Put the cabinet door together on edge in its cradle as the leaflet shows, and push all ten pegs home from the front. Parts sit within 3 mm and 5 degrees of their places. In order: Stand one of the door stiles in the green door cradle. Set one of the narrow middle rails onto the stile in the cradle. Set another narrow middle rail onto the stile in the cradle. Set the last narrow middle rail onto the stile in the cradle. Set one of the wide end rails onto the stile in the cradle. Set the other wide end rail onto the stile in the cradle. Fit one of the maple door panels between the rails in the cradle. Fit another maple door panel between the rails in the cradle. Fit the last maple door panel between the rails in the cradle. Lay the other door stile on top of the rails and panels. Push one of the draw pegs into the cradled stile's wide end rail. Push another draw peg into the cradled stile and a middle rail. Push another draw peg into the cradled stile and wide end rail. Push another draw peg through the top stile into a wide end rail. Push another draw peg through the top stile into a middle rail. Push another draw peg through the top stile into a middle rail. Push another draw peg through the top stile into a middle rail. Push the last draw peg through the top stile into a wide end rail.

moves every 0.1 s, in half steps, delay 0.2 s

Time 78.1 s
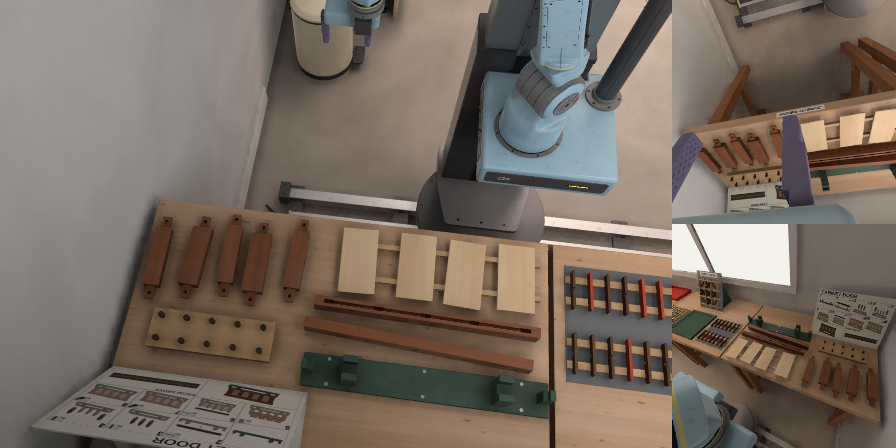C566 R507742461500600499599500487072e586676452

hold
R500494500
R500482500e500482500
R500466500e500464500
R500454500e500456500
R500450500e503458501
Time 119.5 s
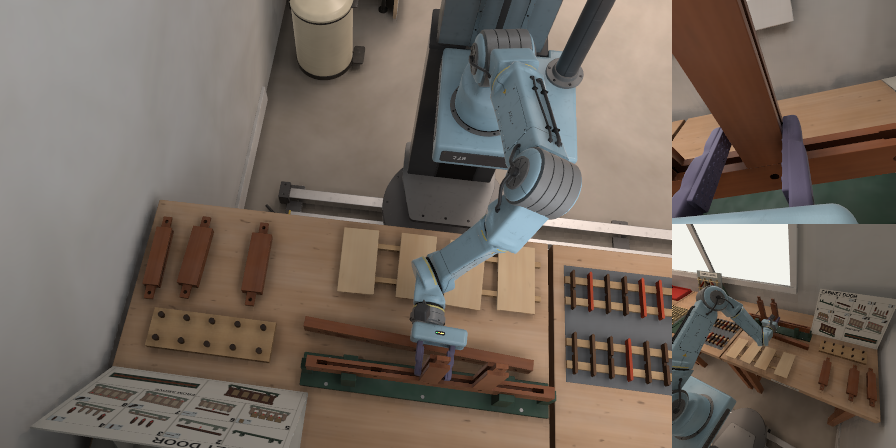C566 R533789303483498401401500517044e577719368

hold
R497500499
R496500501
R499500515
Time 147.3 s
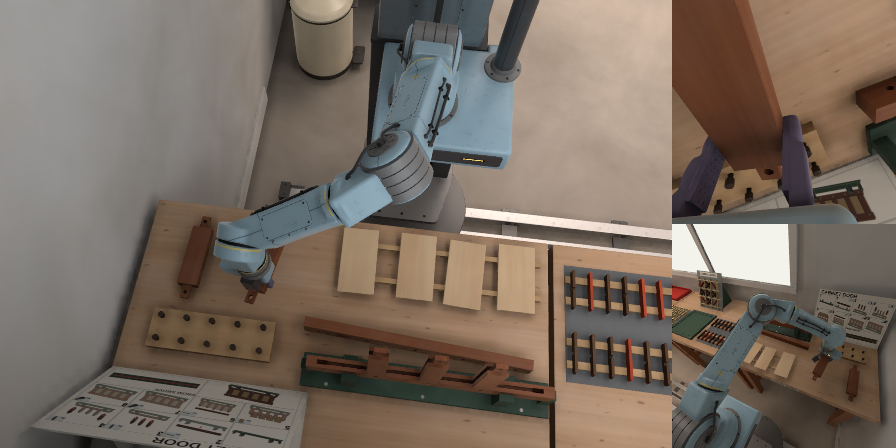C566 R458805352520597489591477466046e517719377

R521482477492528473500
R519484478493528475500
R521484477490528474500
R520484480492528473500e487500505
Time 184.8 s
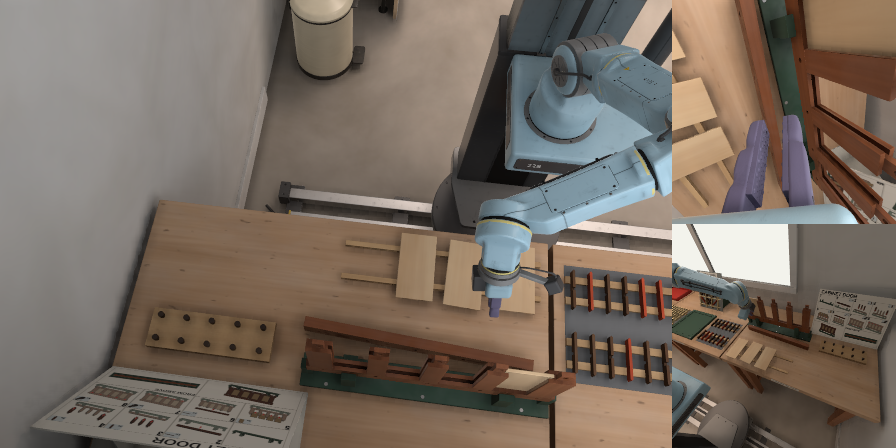C566 R563768331508586450490451413013e630692379

R468548587464500501500e413488513
R468548587465502503500e402498511
R468546587465502504500e388510510
R470546584466502506500e376522512
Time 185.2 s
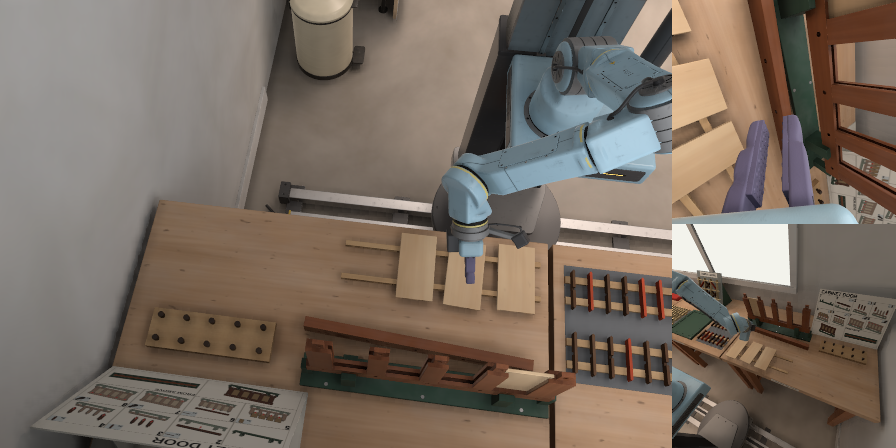C566 R556779350508569428490429430013e612689382

R471542577469504507500e380536511
R472540574471506507500e378544518
R472540573471506509500e371546533
R473538570471506509500e367546550
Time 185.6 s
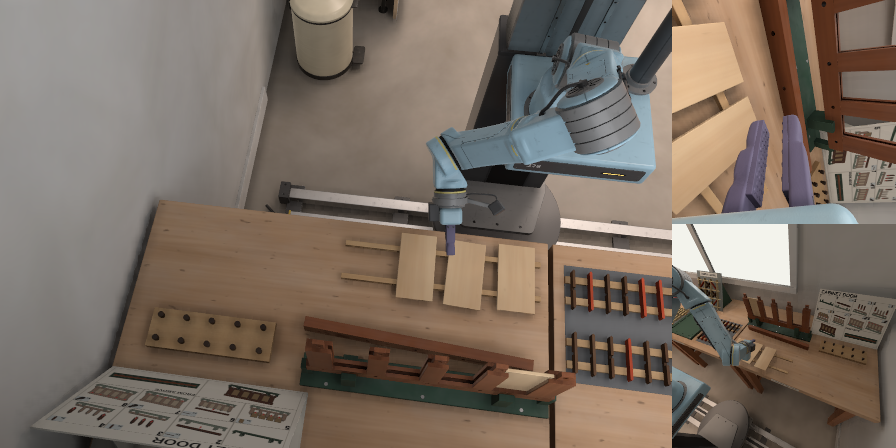C566 R549788367502550414491414450013e586696384

R475536569473508508500
R474534567473508508500
R477540564476506509500
R479554559478506508500
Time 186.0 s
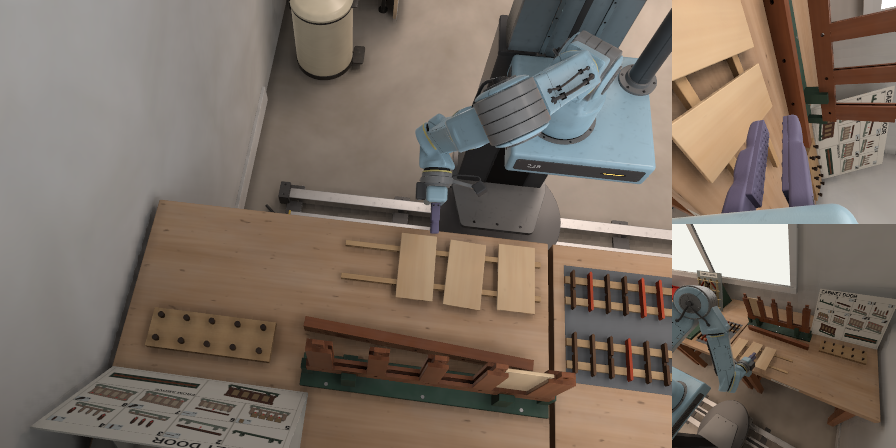C566 R543796382493531405494405470013e557707398

R483560547481504507500
R491552527489502504500
R497536510
R501518502
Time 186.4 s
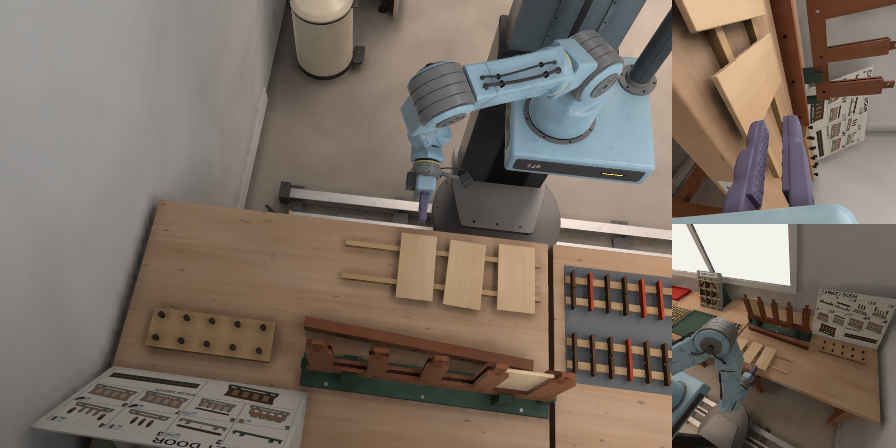C566 R539807392488517402498402483013e537723415

hold
hold
hold
R499514492
R498530484497502499500
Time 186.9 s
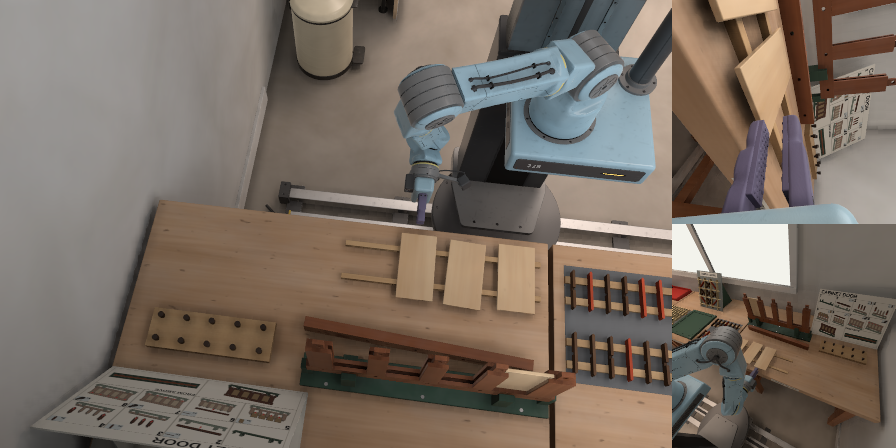C566 R539810392489517402498402483013e536725415

R499532479
R497522482
R498510484
R498504484
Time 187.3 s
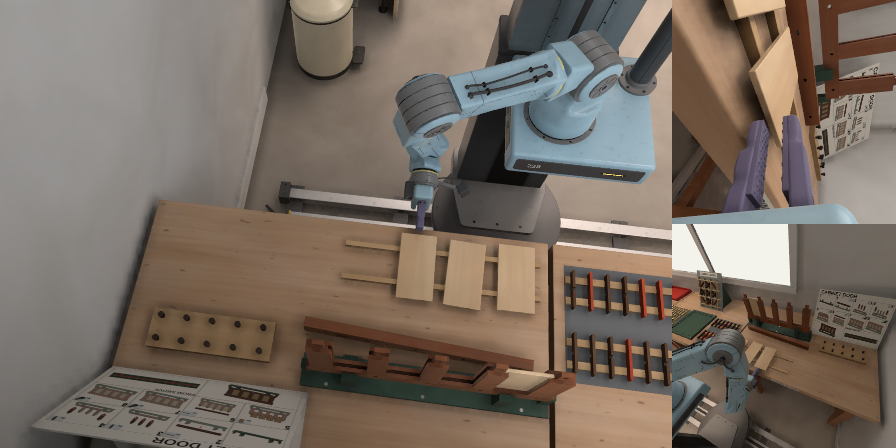C566 R538815389488516402498401484013e535731413

R499500485498500501500e507506485
R498500488496500501500
R498500490492500501500
R500498496490500502500
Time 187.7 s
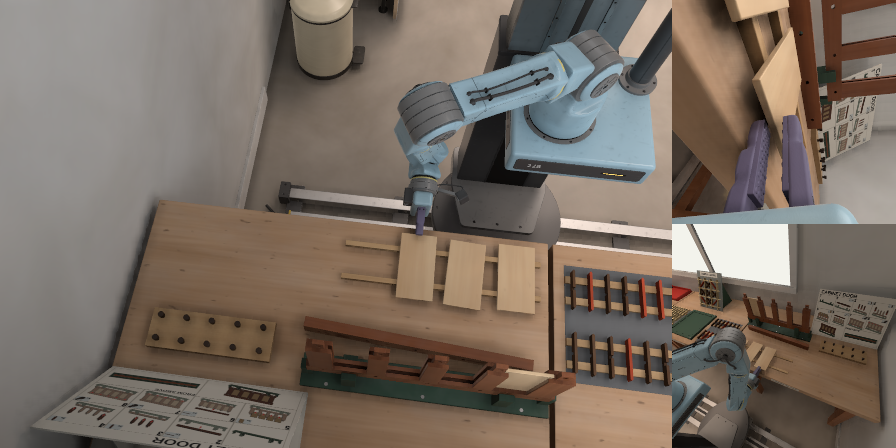C566 R538815386488515402498401485013e536732410

R499496498488500502500
R499496498490500502500
R500498500494500500500
R500498500
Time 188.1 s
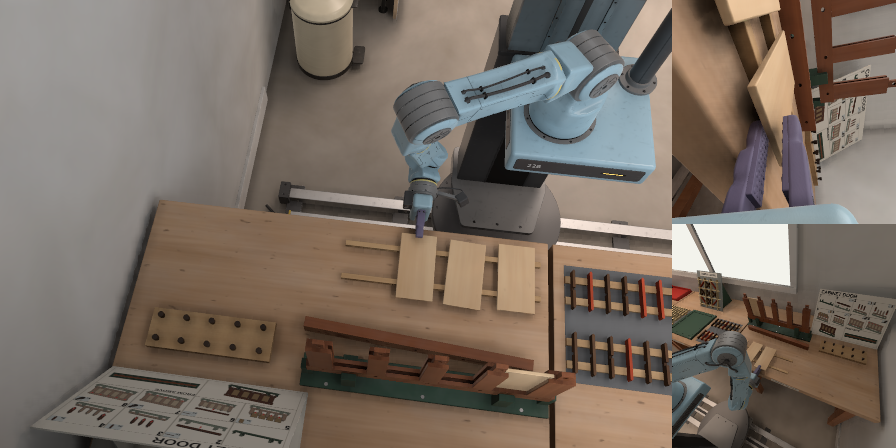C566 R538815385488507401499400493013e533734415

hold
R500500500500500500487
hold
hold
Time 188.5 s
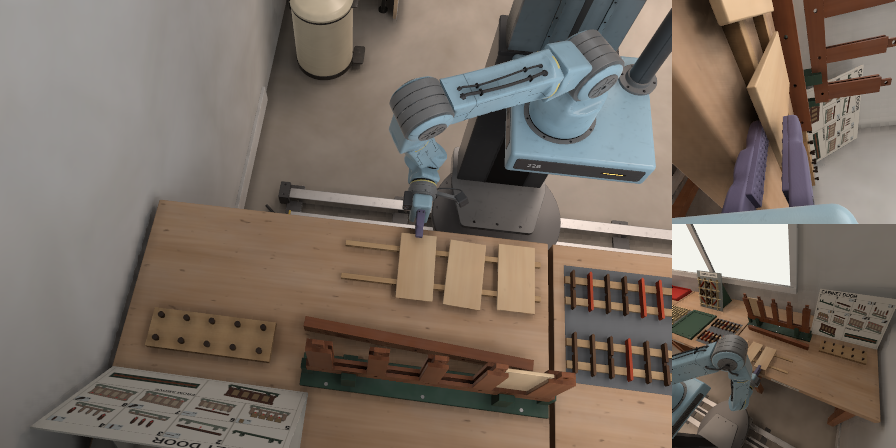C566 R538815385488506401499400495013e533734416

hold
hold
hold
R500498500
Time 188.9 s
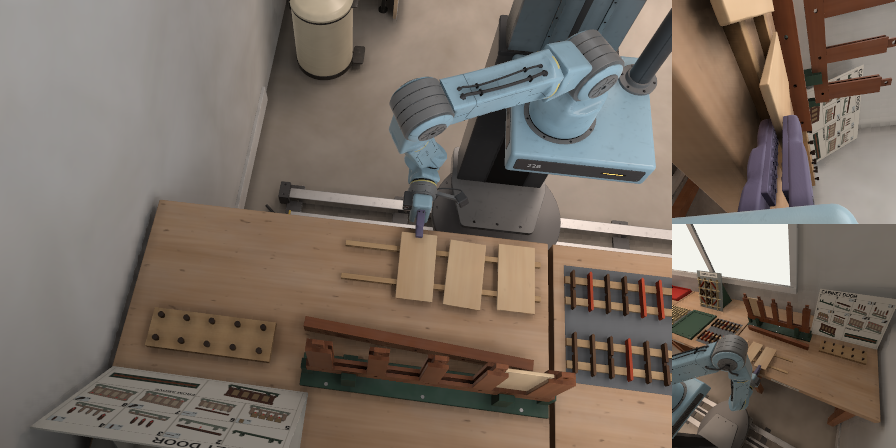C566 R538815384488506401499400494005e533734416

R500486500
R500472500
R500460500
R500456500
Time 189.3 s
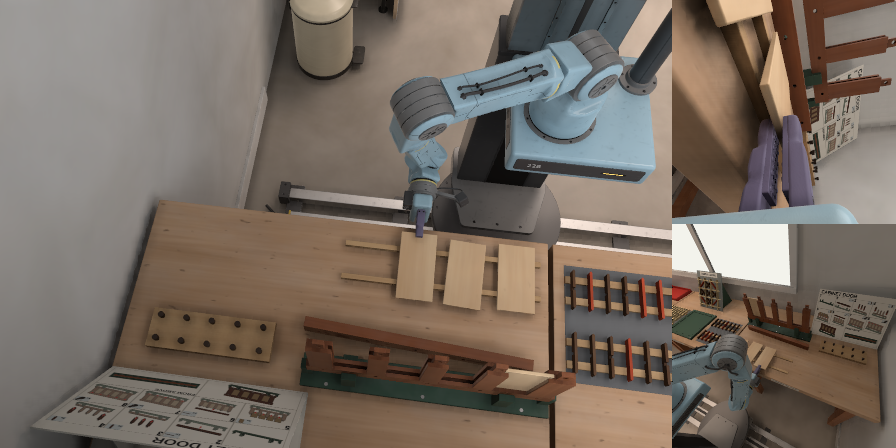C566 R538813385488506401499400494005e534731416

R500462500
R499474498
hold
R500496500
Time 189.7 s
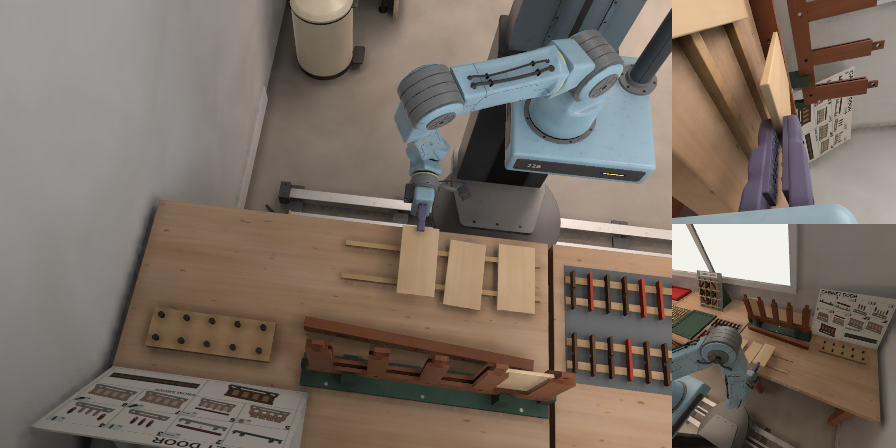C566 R538805385488506401499400494005e536723415

hold
hold
B500499500
B500492500
B500480500
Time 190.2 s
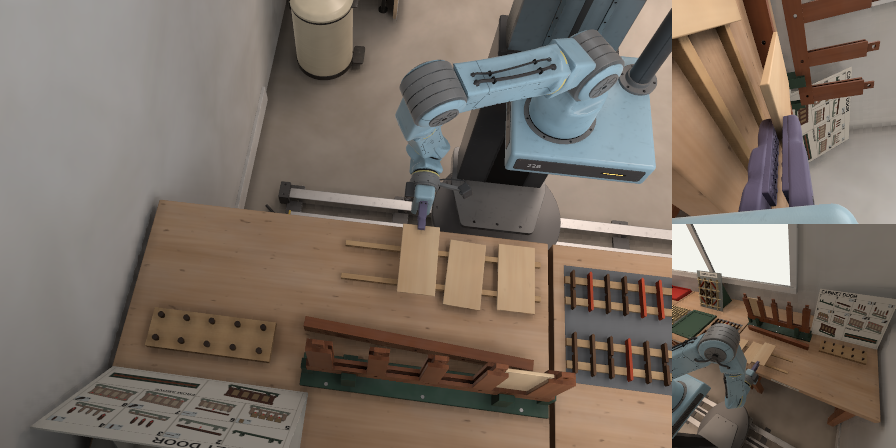C566 R538804384488506401499400494005e536723416

B500466500
B500454500
B500446500
B500442499
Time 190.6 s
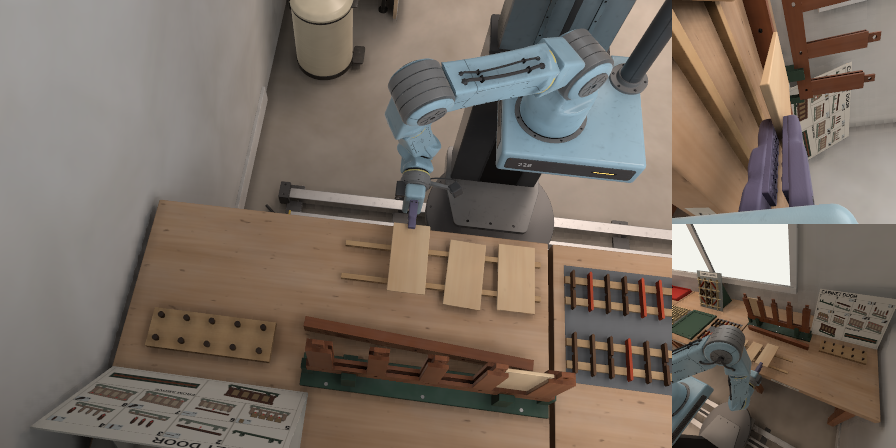C566 R525803386488506401499400494005e523723417

B500441499
B500445500
B500450500
B500460500
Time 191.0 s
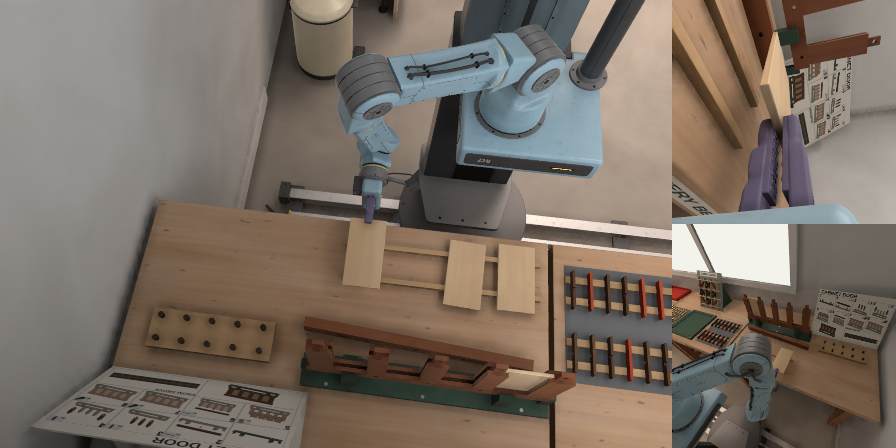C566 R503804389488506401499400494005e499723421

B501473500
B500488500
hold
hold
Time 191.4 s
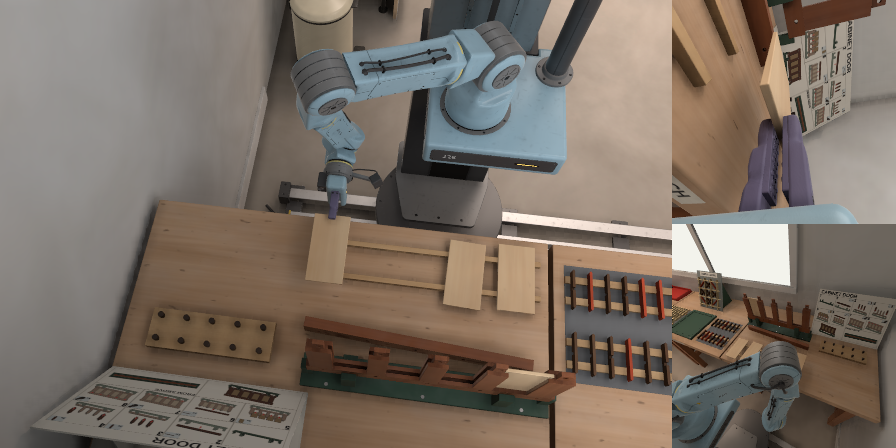C566 R487804391488506401499400494005e486723422

hold
hold
hold
hold
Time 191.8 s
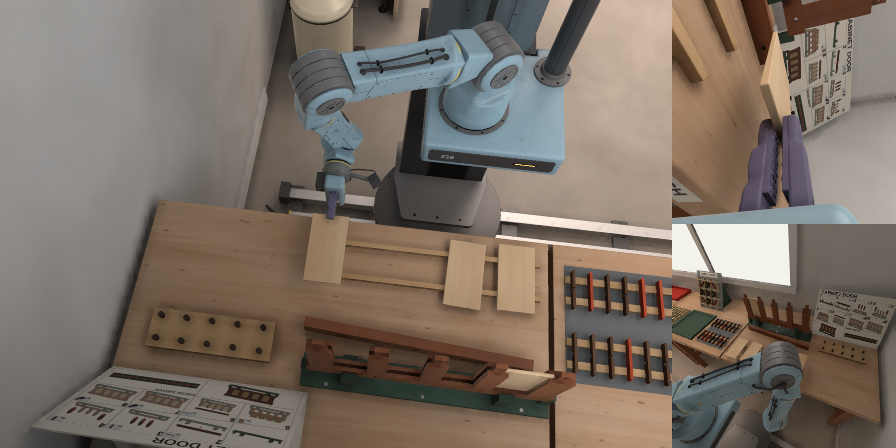C566 R488804391487506401499400494005e486723422

R512484487507494497500
R526466471514488493500
R537454461518486491500
R538450460520486490500
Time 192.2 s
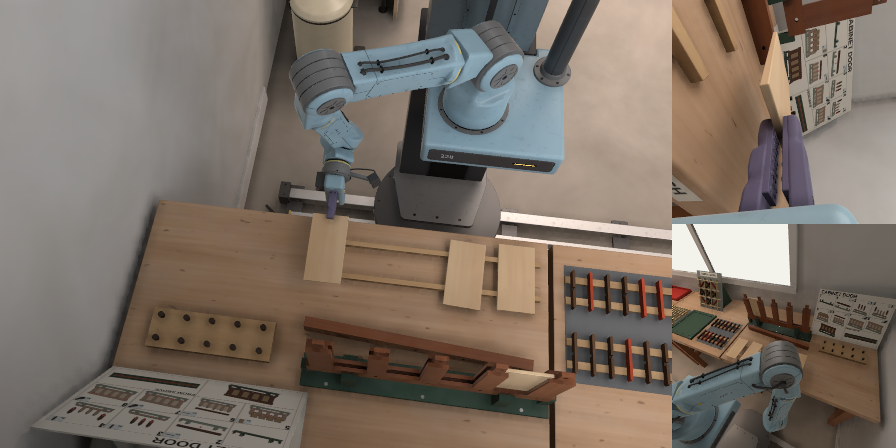C566 R489801390491510401498400491005e492717416

R545442453524484491500
R552436444528482489500
R553432442530482489500e637400468
R552430444530482489500e635402494
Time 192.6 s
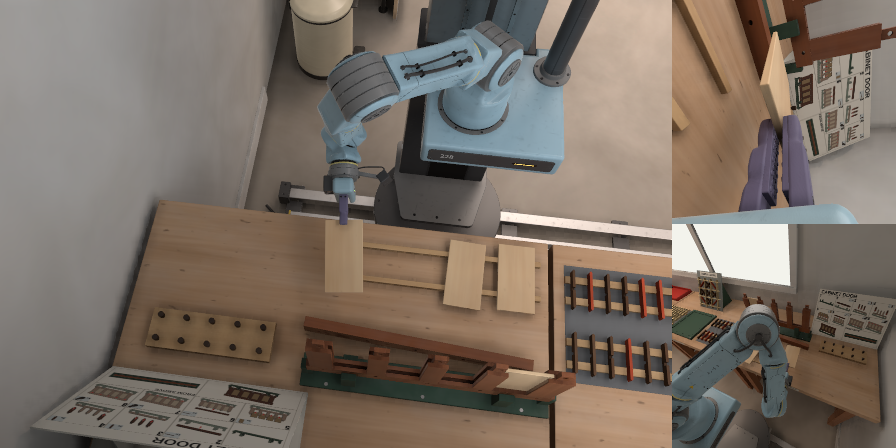C566 R499790380504527404493404473005e517699402

R550428445530484489500
R554430444531486491500
R554430444529488491500
R552428444529490493500
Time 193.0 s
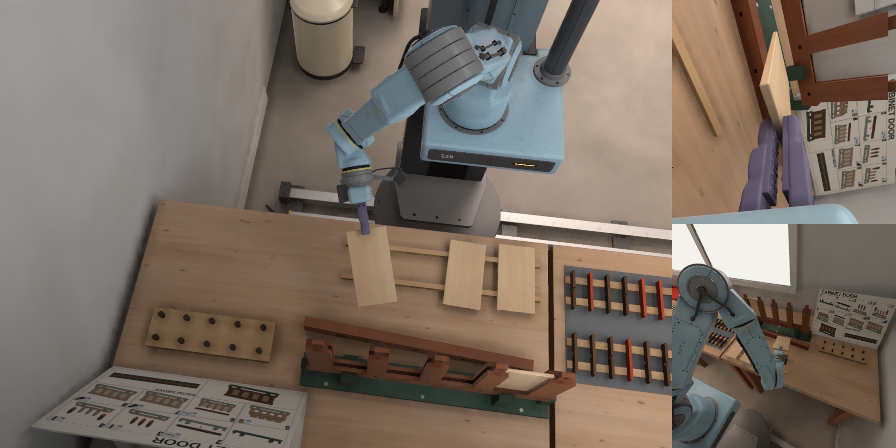C566 R511775368519547414491414451005e546680402

R550430445530490495500
R550430445530492495500
R550430445531496497500
R552428444532498501500
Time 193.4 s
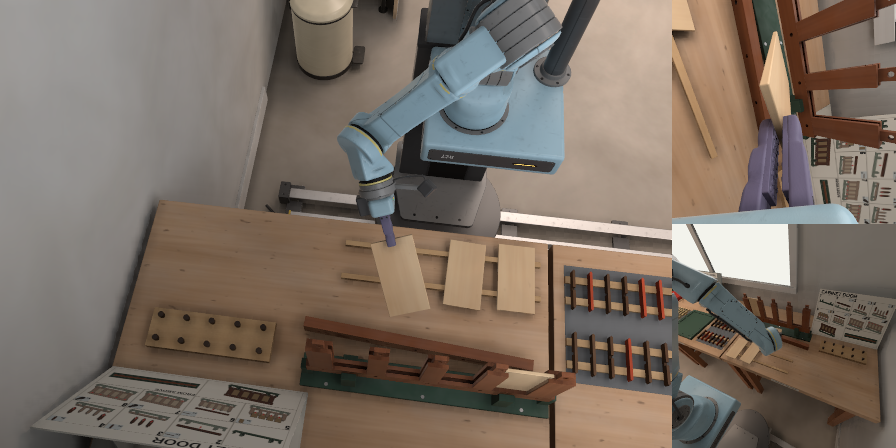C566 R524757355528567431493430429005e566670411

R552428444532502505500e567492513
R548430446531504508500e564504500
R547430444531506510500
R544434447531510514500
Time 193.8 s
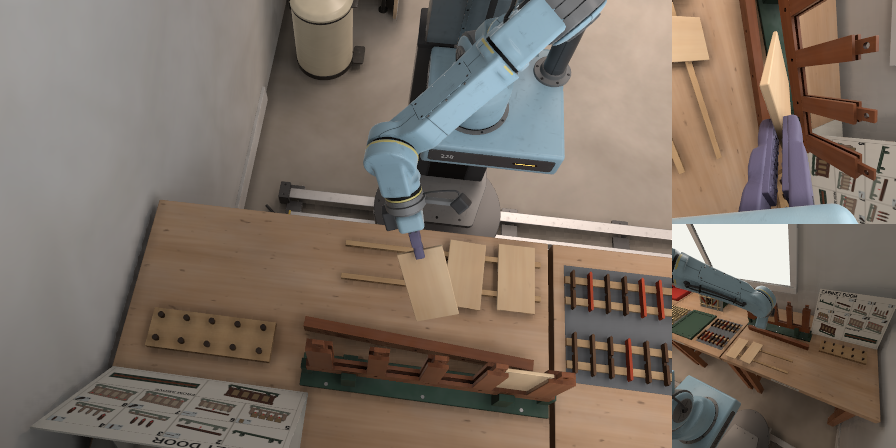C566 R534744345526581447495446416005e581668415

R545432449532512516500
R545434449532510516500
R543436450532510516500
R541438449530510517500
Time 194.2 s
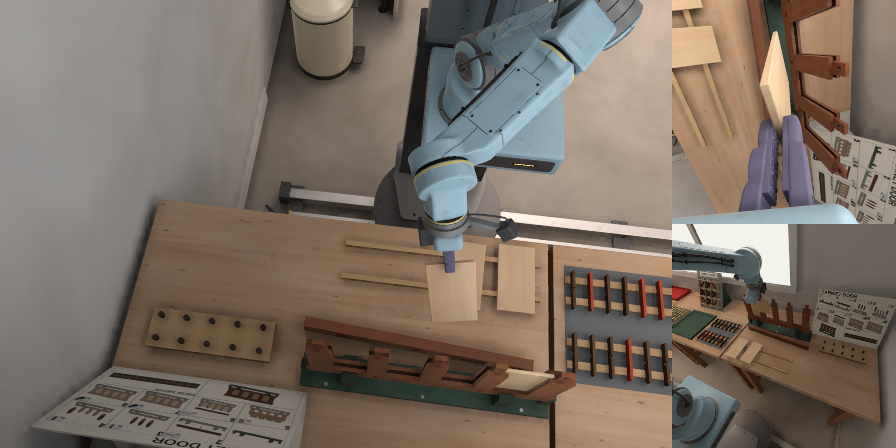C566 R544729334514593467493467406005e592672410

R533450445524508512500
R521466441518506508500
R508480446512504504500
R500492455
